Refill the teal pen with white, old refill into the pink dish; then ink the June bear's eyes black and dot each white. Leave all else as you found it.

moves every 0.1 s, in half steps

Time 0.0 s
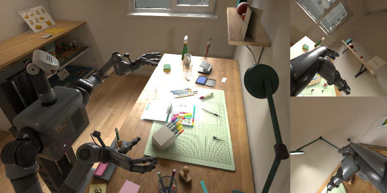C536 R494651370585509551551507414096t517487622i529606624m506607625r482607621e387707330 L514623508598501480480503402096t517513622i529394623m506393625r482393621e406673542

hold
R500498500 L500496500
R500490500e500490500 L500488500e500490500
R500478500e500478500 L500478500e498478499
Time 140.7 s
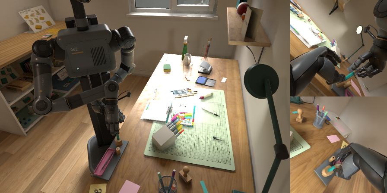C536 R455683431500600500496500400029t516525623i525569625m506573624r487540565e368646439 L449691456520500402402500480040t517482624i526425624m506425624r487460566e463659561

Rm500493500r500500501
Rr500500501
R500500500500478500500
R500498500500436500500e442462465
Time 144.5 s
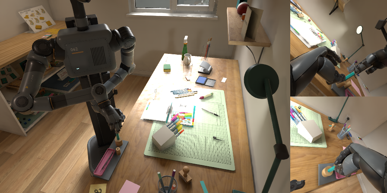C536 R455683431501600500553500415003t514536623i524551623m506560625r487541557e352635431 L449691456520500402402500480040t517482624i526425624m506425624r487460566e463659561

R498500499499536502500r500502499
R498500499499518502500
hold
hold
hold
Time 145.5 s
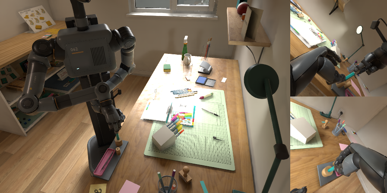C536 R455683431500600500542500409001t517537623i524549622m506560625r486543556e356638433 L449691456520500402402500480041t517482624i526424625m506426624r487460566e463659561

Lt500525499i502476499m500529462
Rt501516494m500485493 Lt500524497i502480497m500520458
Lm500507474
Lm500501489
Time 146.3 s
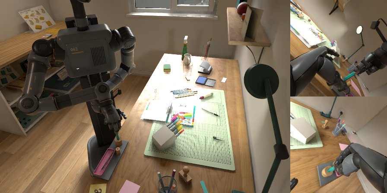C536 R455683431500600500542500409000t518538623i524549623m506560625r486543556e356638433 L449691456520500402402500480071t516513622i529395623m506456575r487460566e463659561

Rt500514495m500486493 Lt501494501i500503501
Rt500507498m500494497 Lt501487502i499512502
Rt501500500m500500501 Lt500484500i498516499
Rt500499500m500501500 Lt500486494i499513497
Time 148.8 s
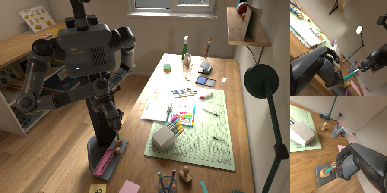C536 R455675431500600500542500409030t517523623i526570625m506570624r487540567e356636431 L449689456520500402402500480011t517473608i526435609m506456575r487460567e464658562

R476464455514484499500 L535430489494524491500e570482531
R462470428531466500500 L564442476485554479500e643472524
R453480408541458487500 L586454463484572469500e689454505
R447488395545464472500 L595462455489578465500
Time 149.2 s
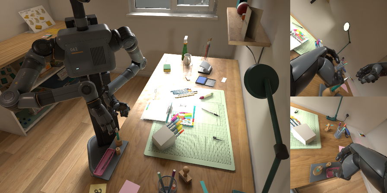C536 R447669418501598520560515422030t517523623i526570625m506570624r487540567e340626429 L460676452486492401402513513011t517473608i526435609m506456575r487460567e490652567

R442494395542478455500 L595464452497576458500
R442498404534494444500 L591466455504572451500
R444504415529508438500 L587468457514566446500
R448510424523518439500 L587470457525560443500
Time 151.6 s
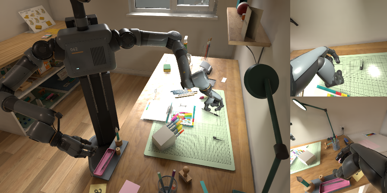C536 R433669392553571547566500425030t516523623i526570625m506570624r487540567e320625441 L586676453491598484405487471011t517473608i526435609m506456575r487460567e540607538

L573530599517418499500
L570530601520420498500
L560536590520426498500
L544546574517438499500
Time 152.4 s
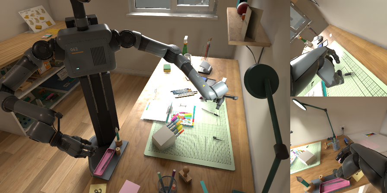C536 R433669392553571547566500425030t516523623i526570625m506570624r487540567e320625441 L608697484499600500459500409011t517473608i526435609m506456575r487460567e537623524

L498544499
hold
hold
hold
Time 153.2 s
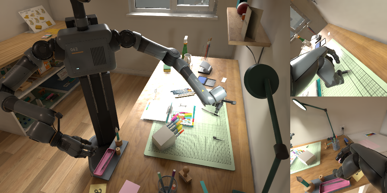C536 R433669391553571547566500425030t516523623i526570625m506570624r487540567e320625441 L608702483500600500458500409011t517473608i526435609m506456575r487460567e536625522

hold
L493522500t500499500i500501500e499502497
L487542502
L487544502
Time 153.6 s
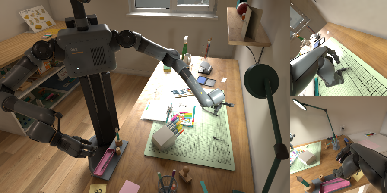C536 R433669392553571547566500425030t516523623i526570625m506570624r487540567e320625441 L606708484500600500458500409010t517472608i526435609m506456575r487460567e535627521

L492536502
L495530501
L497522501
L500516500
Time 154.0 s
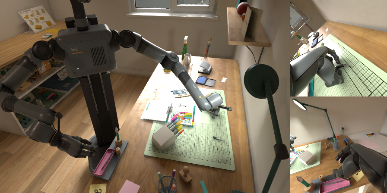C536 R433669392553571547566500425030t516523623i526570625m506570624r487540567e320625441 L605714484500600500458500409009t517472608i526436609m506456575r487460567e533630518

L501512498
hold
L500510500
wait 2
Lt500497501i499504501
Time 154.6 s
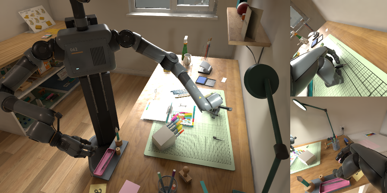C536 R433669392553570547566500425030t516523623i526570625m506570624r487540567e320625441 L606714484500600500458500409009t517471607i526436608m506456575r487460567e533630517

hold
Li499504500
Lt500498500i499505500
hold
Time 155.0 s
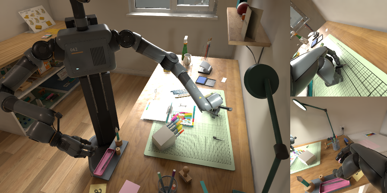C536 R433669392553570547566500425030t516523623i526570625m506570624r487540567e320625441 L606714484500600500458500409002t517468607i525443608m506456575r487460567e533630517

Lt500498501i500504501
Lt500498501i500504501
L497508501t500501500i500499500
R503500499 L497506501t501498499i500501499m500500498r500500498
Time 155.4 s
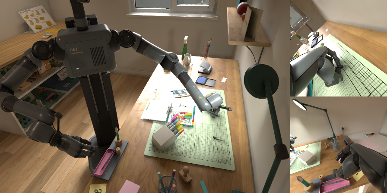C536 R433669392553570547566500425030t516523623i526570625m506570624r487540567e320625441 L606714484500600500458500409000t517467607i525445608m506456575r487460567e533630517

Lt501496498i500504497m500500497r500500497
L499502502t501495498i500505497m500500497r500500497
L497500501t501494499i500506498m500500497r500500497
Lm500500497r500500497
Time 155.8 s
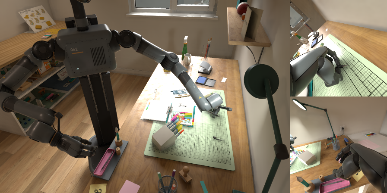C536 R433669392553571547566500425030t516523623i526570625m506570624r487540567e320625441 L605714484500600500458500409000t517466606i525446608m506456571r487460563e533630518

L500496500m500500497r500500497
L500494500t501493498i500507497m500500497r500500497
L500490500
L500486500t501493497m500500497r500499497
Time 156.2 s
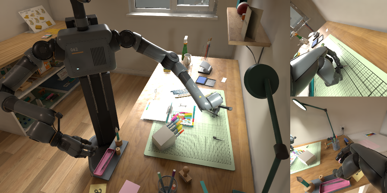C536 R433669391553571547566500425030t516523623i526570625m506570624r487540567e320625441 L605713484500600500458500409000t517465607i525446609m506456568r487460560e534630519

L502482501
L500480500i499508496m500500497r500499498
L500482500
hold
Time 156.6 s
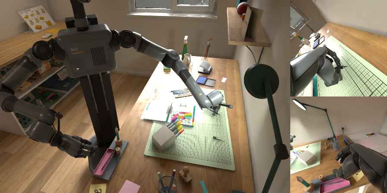C536 R433669392553571547566500425030t516523623i526570625m506570624r487540567e320625441 L605709484500600500458500409000t516465607i524447609m506456565r487459557e535628521

Lt502493497m500499498r500499499
hold
hold
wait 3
L497472501
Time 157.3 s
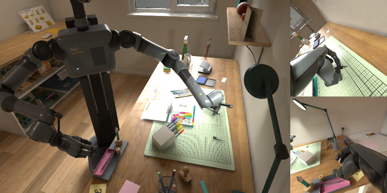C536 R433669392553571547566500425030t516523623i526570625m506570624r487540567e320625441 L605709484500600500458500409000t516465607i524447609m506455563r486458556e535628521

L494446499500502500500
L484440500502516504500
L471448498504534505500
L460460497506548501500e514446562
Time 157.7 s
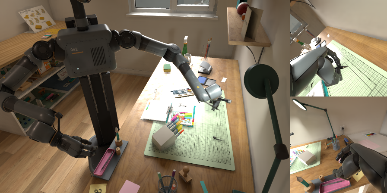C536 R433669391553570547566500425030t516523623i526570625m506570624r487540567e320625441 L602697483498600502447501415000t516465607i524447609m506455563r486458556e538621531

L454470495508556498500
L452478494511560497500
L452484494514560497500
L453486492516560496500
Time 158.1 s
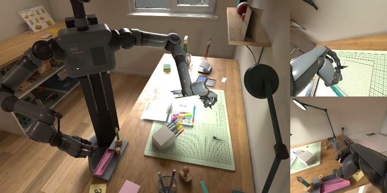C536 R433669392553570547566500425030t516523623i526570625m506570624r487540567e320625441 L592692482504599510416508446000t516465607i524447609m506455563r486458556e539609542

L453488492519560495500
L455492493519558495500
L455494493519558495500
L454496495521558496500
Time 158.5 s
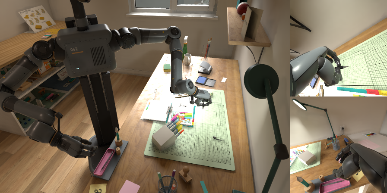C536 R433669392553570547566500425030t516523623i526570625m506570624r487540567e320625441 L582690481515597521402517490000t516465607i524447609m506455563r486458556e539600546

L455496496523556497500
L455498496524556496500i500508494r500499500
L455500493524558496500
L455502496524556496500
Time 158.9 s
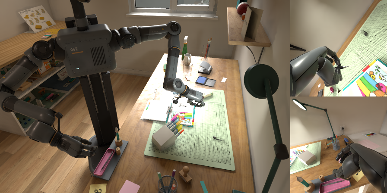C536 R433669392553571547566500425030t516523623i526570625m506570624r487540567e320625441 L572689480529591529408518536000t516465607i524447609m506455563r486457556e539593547

L455502496523556493500
L457502497524556491500
L457504497524556491500
L457504497522556490500
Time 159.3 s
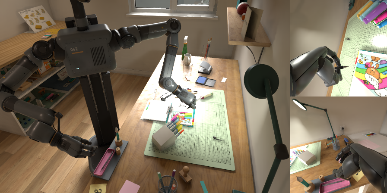C536 R433669392553571547566500425030t516523623i526570625m506570624r487540567e320625441 L563689480547583529433512573000t516465607i524447609m506455563r486457556e539589547

L459504498523554489500
L461504499523554486500
L461506499523556486500
L462508500523554486500
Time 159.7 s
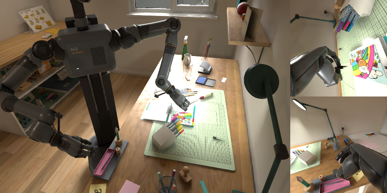C536 R433669392553571547566500425030t516523623i526570625m506570624r487540567e320625441 L556690479563574521465504594000t516465607i524447609m506455563r486457556e538587548

L465510500521552485500
L473518498514536488500
L482528496509518494500t503493498
L491536492
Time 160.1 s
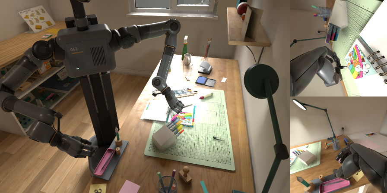C536 R433669392553571547566500425030t516523623i526570625m506570624r487540567e320625441 L549694478576565508497492600000t516465607i524447609m506455563r486457556e538591550

L496538491500502500500
L499524495
L498508499
hold
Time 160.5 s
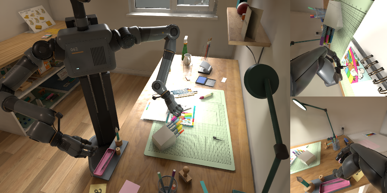C536 R433669392553571547566500425030t516523623i526570625m506570624r487540567e320625441 L549699477576565507498492600000t517465607i524447609m506455563r486457556e538598551

hold
Lr500502500
Li500507496
hold
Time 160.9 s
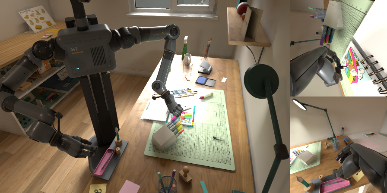C536 R433669392553571547566500425030t516523623i526570625m506570624r487540567e320625441 L548699477576565507498492600000t517465607i524447609m506455563r487459556e538598551

Lr500501501
Lr500501501
Lr500501501
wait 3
L511506497
L520512494e502506492
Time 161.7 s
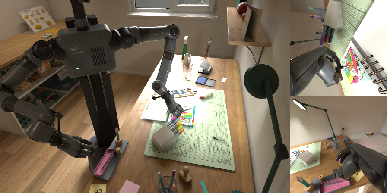C536 R433669392553571547566500425030t516523623i526570625m506570624r487540567e320625441 L549699477576565507498492600000t517465607i524447609m506455563r487460558e538598551

L523514493
L520512494
L516510493
L512506496
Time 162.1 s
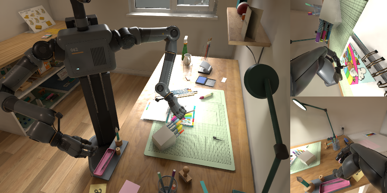C536 R433669392553571547566500425030t516523623i526570625m506570624r487540567e320625441 L554702475576565507498492600000t517465607i524447609m506455563r487460558e538600550

L511506497
L508506495
L505502496
hold
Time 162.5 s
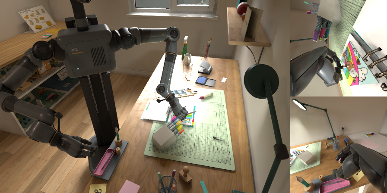C536 R433669391553571547566500425030t516523623i526570625m506570624r487540567e320625441 L556703474576565507498492600000t517465607i524447609m506455563r487460558e538601550

L500500500
hold
hold
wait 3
L504500498
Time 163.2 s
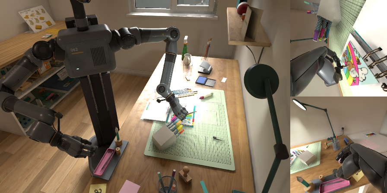C536 R433669392553571547566500425030t516523623i526570625m506570624r487540567e320625441 L556703474576565507498492600000t517465607i524447609m506455563r487460558e538601550

L510502495
L509504496
L504504498
L503502499
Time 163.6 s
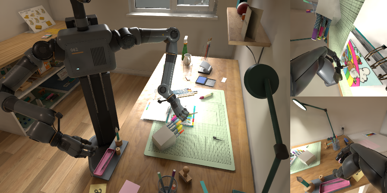C536 R433669392553571547566500425030t516523623i526570625m506570624r487540567e320625441 L557704473576565507498492600000t517465607i524447609m506455563r487460558e538602550

hold
L502500501
L501500503
L499500502
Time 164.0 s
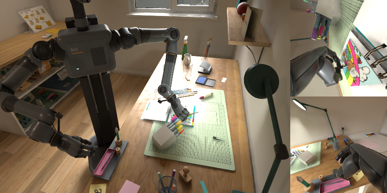C536 R433669391553571547566500425030t516523623i526570625m506570624r487540567e320625441 L557704474576565507498492600000t517465607i524447609m506455563r487460558e538602550

L497500501
L497500498
L498500496
L500500496
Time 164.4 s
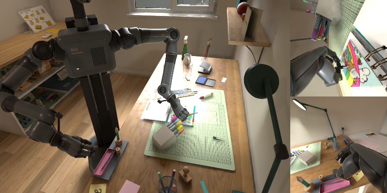C536 R433669392553571547566500425030t516523623i526570625m506570624r487540567e320625441 L557704473576565507498492600000t517465607i524447609m506455563r487460558e538602550

hold
L503500499
L503500502
L501500505
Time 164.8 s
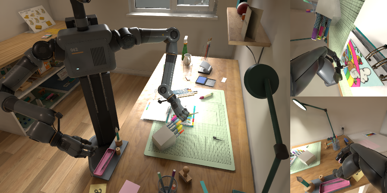C536 R433669392553571547566500425030t516523623i526570625m506570624r487540567e320625441 L558704473576565507498492600000t517465607i524447609m506455563r487460558e538602550

hold
L497500501
hold
L497500498
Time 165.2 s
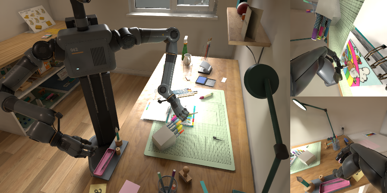C536 R433669392553571547566500425030t516523623i526570625m506570624r487540567e320625441 L557704473576565507498492600000t517465607i524447609m506455563r487460558e538602550

L499500497
hold
L503500499
hold
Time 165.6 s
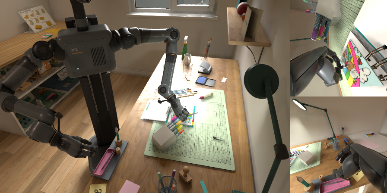C536 R433669392553571547566500425030t516523623i526570625m506570624r487540567e320625441 L557704473576565507498492600000t517465607i524447609m506455563r487460558e538602550

L502500501
L501500503
hold
L497500501
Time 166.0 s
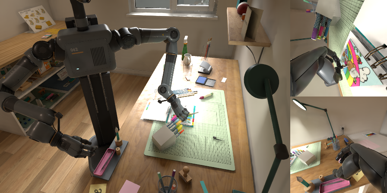C536 R433669392553571547566500425030t516523623i526570625m506570624r487540567e320625441 L557704473576565507498492600000t517465607i524447609m506455563r487460558e538602550

hold
L498500499
hold
L501500498
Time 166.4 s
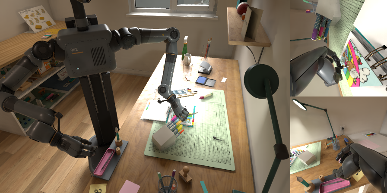C536 R433669392553571547566500425030t516523623i526570625m506570624r487540567e320625441 L557704473576565507498492600000t517465607i524447609m506455563r487460558e538602550

hold
L502500501
hold
hold
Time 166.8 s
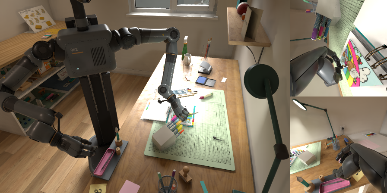C536 R433669392553571547566500425030t516523623i526570625m506570624r487540567e320625441 L557704473576565507498492600000t517465607i524447609m506455563r487460558e538602550

hold
L499496502
L497494501
L496494502
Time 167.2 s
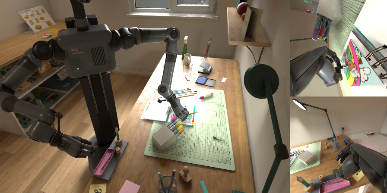C536 R433669392553571547566500425030t516523623i526570625m506570624r487540567e320625441 L557703473576565507498492600000t517465607i524447609m506455563r487460558e538602550

L492494505
L484496507
L477500507
hold
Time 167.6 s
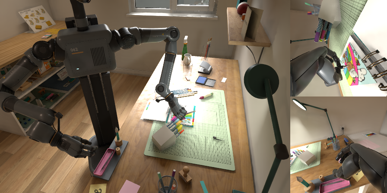C536 R433669392553571547566500425030t516523623i526570625m506570624r487540567e320625441 L554703475576565507498492600000t517465607i524447609m506455563r487460558e538601550

hold
L500500500
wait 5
L504502498
L507504497
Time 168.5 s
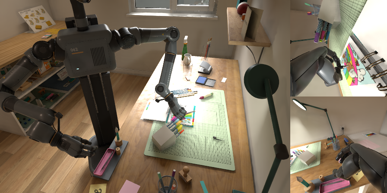C536 R433669392553571547566500425030t516523623i526570625m506570624r487540567e320625441 L554703475576565507498492600000t517465607i524447609m506455563r487460558e538602550

L507504497
L505504499
L503504499
L501504498
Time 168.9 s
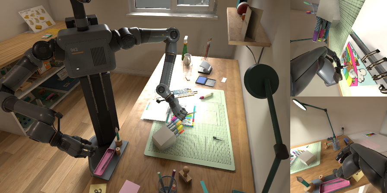C536 R433669392553571547566500425030t516523623i526570625m506570624r487540567e320625441 L555704474576565507498492600000t517465607i524447609m506455563r487460558e538602550

hold
hold
hold
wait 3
L503500499
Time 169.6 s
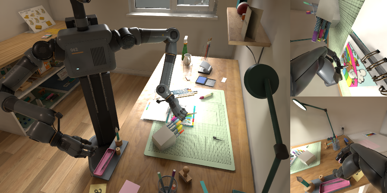C536 R433669392553571547566500425030t516523623i526570625m506570624r487540567e320625441 L555704474576565507498492600000t516465607i524447609m506455563r487460558e538603550

hold
L502500501
L501500503
hold
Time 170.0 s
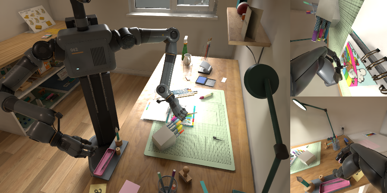C536 R433669392553571547566500425030t516523623i526570625m506570624r487540567e320625441 L555704474576565507498492600000t516465607i524447609m506455563r487460558e538603550

L497500501
L497500498
L498500496
L500500496
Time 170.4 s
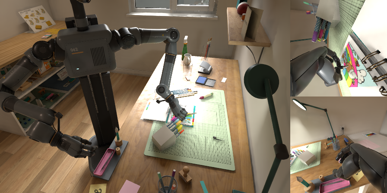C536 R433669392553571547566500425030t516523623i526570625m506570624r487540567e320625441 L555704474576565507498492600000t516465607i524447609m506455563r487460558e538603550

L502500497
L504500500
L502500504
L501500505
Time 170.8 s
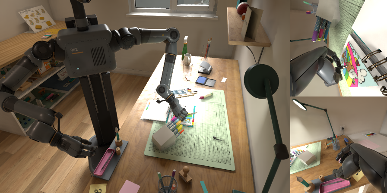C536 R433669392553571547566500425030t516523623i526570625m506570624r487540567e320625441 L555704474576565507498492600000t516465607i524447609m506455563r487460558e538603550

L500500504
L497500501
hold
L497500498
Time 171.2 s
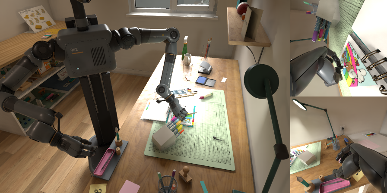C536 R433669392553571547566500425030t516523623i526570625m506570624r487540567e320625441 L555704474576565507498492600000t516465607i524447609m506455563r487460558e538603550

L499502497
hold
L503500499
hold
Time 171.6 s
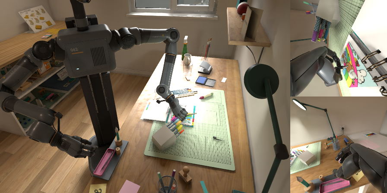C536 R433669392553571547566500425030t516523623i526570625m506570624r487540567e320625441 L555704474576565507498492600000t516465607i524447609m506455563r487460558e538603550

L502500501
L501500503
hold
L499500502
